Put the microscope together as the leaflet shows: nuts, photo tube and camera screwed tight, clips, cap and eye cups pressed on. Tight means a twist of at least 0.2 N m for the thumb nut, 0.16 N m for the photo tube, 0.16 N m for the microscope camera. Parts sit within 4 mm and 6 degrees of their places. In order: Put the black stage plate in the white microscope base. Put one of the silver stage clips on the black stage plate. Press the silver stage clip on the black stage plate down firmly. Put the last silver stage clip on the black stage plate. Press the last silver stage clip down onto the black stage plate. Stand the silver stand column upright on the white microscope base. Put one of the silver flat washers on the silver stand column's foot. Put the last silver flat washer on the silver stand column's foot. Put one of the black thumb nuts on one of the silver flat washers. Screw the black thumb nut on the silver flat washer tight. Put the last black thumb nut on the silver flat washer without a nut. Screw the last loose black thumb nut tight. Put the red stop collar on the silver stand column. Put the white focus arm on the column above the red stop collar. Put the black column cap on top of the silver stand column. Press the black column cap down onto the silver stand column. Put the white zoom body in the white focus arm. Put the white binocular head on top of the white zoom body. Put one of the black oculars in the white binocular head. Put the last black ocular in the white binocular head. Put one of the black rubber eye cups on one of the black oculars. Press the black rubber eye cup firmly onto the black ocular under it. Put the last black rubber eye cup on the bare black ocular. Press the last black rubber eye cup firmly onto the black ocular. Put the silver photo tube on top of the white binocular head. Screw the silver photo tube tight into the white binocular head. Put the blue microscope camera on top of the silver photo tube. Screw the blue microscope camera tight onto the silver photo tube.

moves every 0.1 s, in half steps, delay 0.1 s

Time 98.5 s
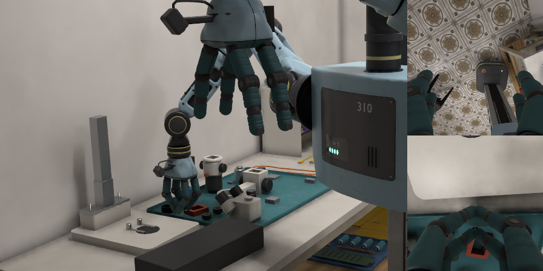C512 R481632658500600500421500561000t519496630i519505631m481505630r481495630e535522655 L510535443500600500454500589112t519566631i519434631m481434631r481566631e578515443

Re551566535
Re549570531
Re547574528
Re545576522
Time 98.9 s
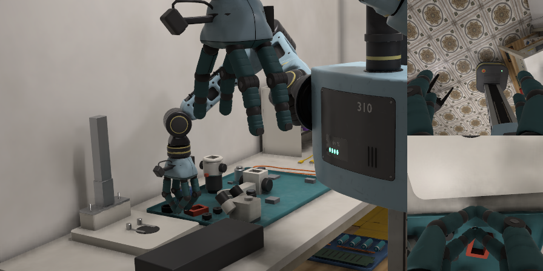C512 R481632658500600500421500561000t519496630i519505631m481505630r481495630e544532661 L509535443500600500454500589112t519566631i519434631m481434631r481566631e578515443

Re540582518
Re536588513
Re538592510
Re529584504 Le502498499
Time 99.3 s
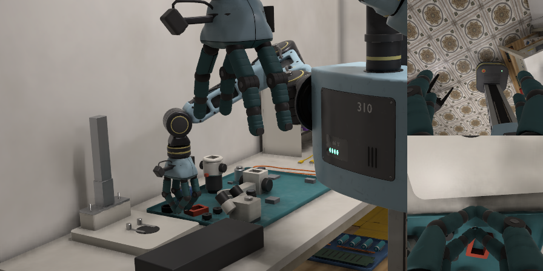C512 R481632658500600500421500561000t519496630i519505631m481505630r481495630e551545665 L509535443500600500454500589112t519566631i519434631m481434631r481566631e578515443

hold
hold
hold
hold
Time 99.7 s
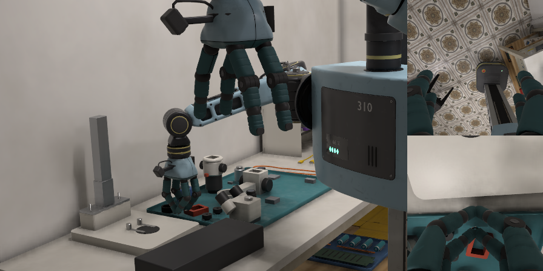C512 R481632658500600500421500561000t519496630i519505631m481505630r481495630e555556665 L510535443500600500454500589112t519566631i519434631m481434631r481566631e578514442

hold
R487482484
R473466464
R449454434502498499500e443502502
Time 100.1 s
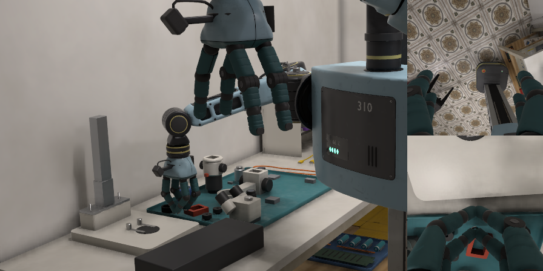C512 R480631657500600500421500562000t519496630i519505631m481505630r481495630e554556665 L510535443500600500454500589112t519566631i519434631m481434631r481566631e578514442

R431450412505498497500e414506498
R416450395506498495500
R406448388508498494500
R397452393508496494500
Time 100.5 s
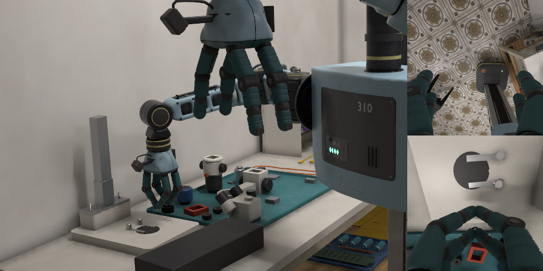C512 R468623643502600503421500561000t519496630i519505631m481505630r481495630e542556665 L509535443500600500454500589112t519566631i519434631m481434631r481566631e578515443

R389454404509496496500
R384462429507496496500
R382468456507498496500
R387478489505498497500
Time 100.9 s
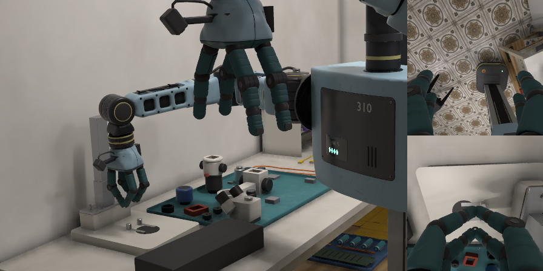C512 R449616628506600507419500559000t519496630i519505631m481505630r481495630e518555658 L509535443500600500454500589112t519566631i519434631m481434631r481566631e578514443

R397486514505498497500
R408492531
R418496537
R434506542504498503500
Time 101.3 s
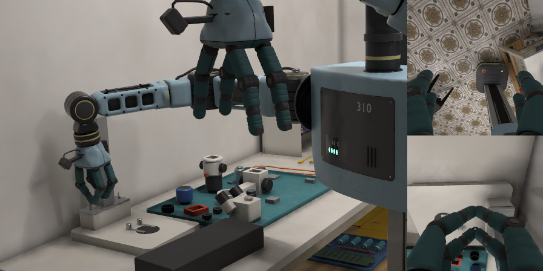C512 R432613630509599509419502559000t519496630i519505631m481505630r481495630e502555647 L509535443500600500454500589112t519566631i519434631m481434631r481566631e578514442

R451512540
R471512532
hold
hold
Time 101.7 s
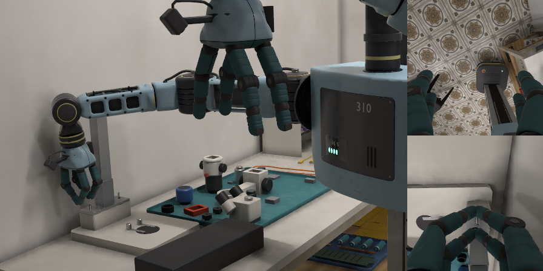C512 R423615636508599510419501558000t519496630i519505631m481505630r481495630e495556640 L509535443500600500454500589112t519566631i519434631m481434631r481566631e578514442

R502498504
hold
hold
R502506499
R500514500500502500500
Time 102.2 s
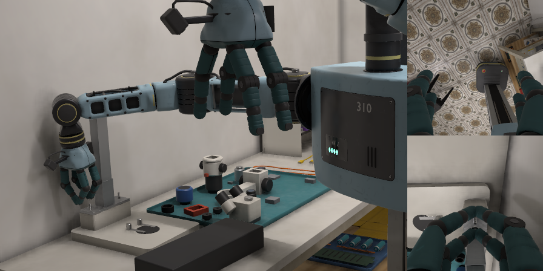C512 R423615636508599511418500558000t519496630i519505631m481505630r481495630e495556640 L509535443500600500454500589112t519566631i519434631m481434631r481566631e578514442

R500514500
hold
hold
R504498498
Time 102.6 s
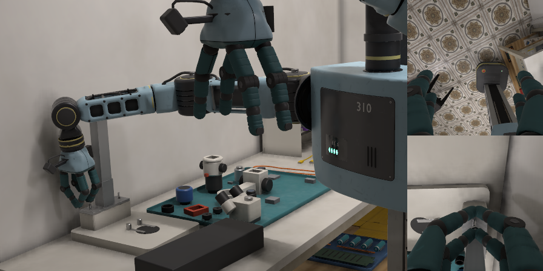C512 R423617637508599510419500559000t519496630i519505631m481505630r481495630e495556639 L509535443500600500454500589112t519566631i519434631m481434631r481566631e578514442

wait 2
R503498496
R503500496
R503506496
R502510499
